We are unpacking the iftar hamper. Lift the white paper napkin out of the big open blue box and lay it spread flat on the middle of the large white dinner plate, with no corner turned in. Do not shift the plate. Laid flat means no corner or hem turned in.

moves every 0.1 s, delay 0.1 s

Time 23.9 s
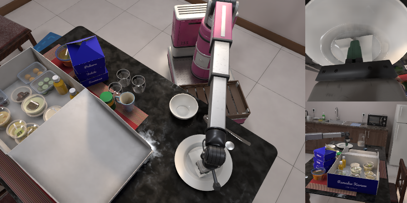C558 R562769321500600500406500466000e566720345

R500505500
R500503500
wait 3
R500499500
R500494500
R500485500496500499500
R501477499491500497525
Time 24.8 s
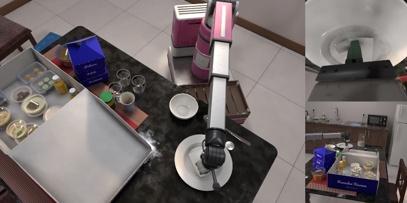C558 R562768321500600499406500466000e566718346

R501472499487500496500
R500470500485500495540
R500469502484500494529
R499469505484499494535
R497471508484500494500
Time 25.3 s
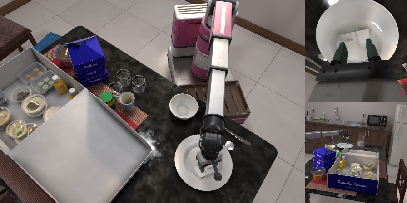C558 R562753321510596474406500466064e562707360

R496472511483500494518
R495475515483500495500
R494479518484500495500
R494483517486500495500
R495487516488500496500
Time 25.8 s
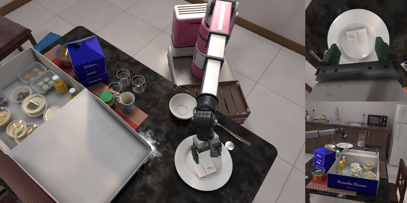C558 R559740328519583447406500466094e556702380

R496491513491500497500
R497494509494500498500
R499497504497500499500
hold
hold
